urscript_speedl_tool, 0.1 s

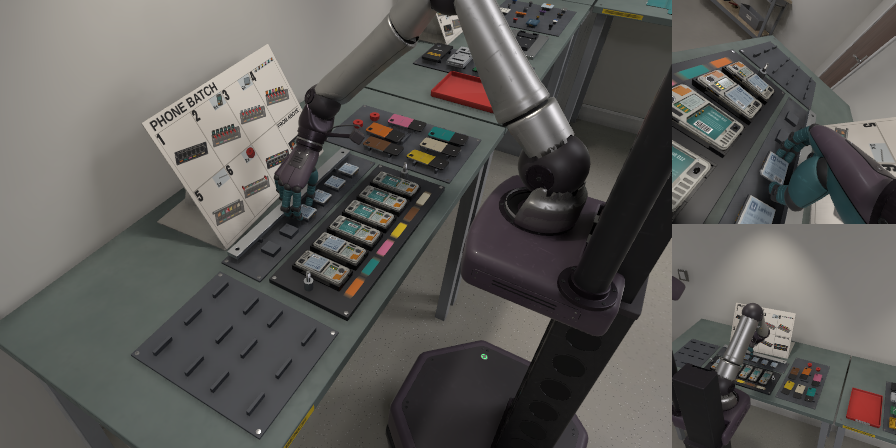R -72 726 864, 0 100 0, -52 0 -85, 35, tips 15 21 124, 24 70 126, 6 71 125, -10 40 66, -22 39 59. Camera 737, 0 67 75, 100 0 0

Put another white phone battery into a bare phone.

speedl(in_tool([0.000, 0.000, 0.000, 0.00, 0.00, 0.00]), a=5)
rq_move(200)
set_thumb([0.000, 0.000, 0.000])
set_index([0.000, 0.000, 0.000])
set_middle([0.000, 0.019, 0.001])
set_ring([0.000, 0.000, 0.000])
set_little([0.000, 0.000, 0.000])
